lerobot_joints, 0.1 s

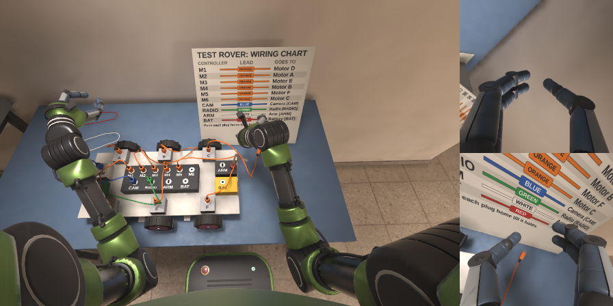R joints -16 2 117 15 -84 67, 594 -99 987, 79 -18 -59, 21 -83 52, 50, tips 0 -34 146, 12 33 147, -12 33 146. L joints 30 0 122 9 -30 -143, 608 429 1121, 90 -7 -43, 33 75 58, 21, tips 0 20 145, 12 -18 147, -12 -19 146. Torso joints 658. Base. Head -1 60. Camera 100 -1 1647, 50 -1 -87, -3 -100 0
{"right_j1.pos": -16.1, "right_j2.pos": 1.5, "right_j3.pos": 117.2, "right_j4.pos": 14.6, "right_j5.pos": -83.6, "right_j6.pos": 66.9, "right_grip.pos": 39, "right_thumb_x.pos": 0.0, "right_thumb_y.pos": -33.8, "right_thumb_z.pos": 145.5, "right_index_x.pos": 11.5, "right_index_y.pos": 33.2, "right_index_z.pos": 146.8, "right_middle_x.pos": -11.5, "right_middle_y.pos": 32.7, "right_middle_z.pos": 146.5, "left_j1.pos": 29.6, "left_j2.pos": -0.2, "left_j3.pos": 122.5, "left_j4.pos": 8.8, "left_j5.pos": -29.9, "left_j6.pos": -143.1, "left_grip.pos": 17, "left_thumb_x.pos": 0.0, "left_thumb_y.pos": 19.6, "left_thumb_z.pos": 145.2, "left_index_x.pos": 11.5, "left_index_y.pos": -18.3, "left_index_z.pos": 146.8, "left_middle_x.pos": -11.5, "left_middle_y.pos": -18.6, "left_middle_z.pos": 146.4, "t1.pos": 658.2, "forward.pos": 0.0, "left.pos": 0.0, "turn_left.pos": 0.0, "pan.pos": -1.5, "tilt.pos": 60.0}

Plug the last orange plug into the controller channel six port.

{"right_j1.pos": -11.3, "right_j2.pos": -1.2, "right_j3.pos": 112.4, "right_j4.pos": 22.1, "right_j5.pos": -74.7, "right_j6.pos": 79.4, "right_grip.pos": 40, "right_thumb_x.pos": 0.0, "right_thumb_y.pos": -33.8, "right_thumb_z.pos": 145.4, "right_index_x.pos": 11.5, "right_index_y.pos": 32.6, "right_index_z.pos": 146.7, "right_middle_x.pos": -11.5, "right_middle_y.pos": 32.3, "right_middle_z.pos": 146.4, "left_j1.pos": 29.5, "left_j2.pos": -0.2, "left_j3.pos": 122.4, "left_j4.pos": 8.7, "left_j5.pos": -29.9, "left_j6.pos": -143.1, "left_grip.pos": 17, "left_thumb_x.pos": 0.0, "left_thumb_y.pos": 19.9, "left_thumb_z.pos": 145.1, "left_index_x.pos": 11.5, "left_index_y.pos": -18.2, "left_index_z.pos": 146.8, "left_middle_x.pos": -11.5, "left_middle_y.pos": -19.0, "left_middle_z.pos": 146.4, "t1.pos": 658.2, "forward.pos": 0.0, "left.pos": 0.0, "turn_left.pos": 0.0, "pan.pos": -1.5, "tilt.pos": 60.0}
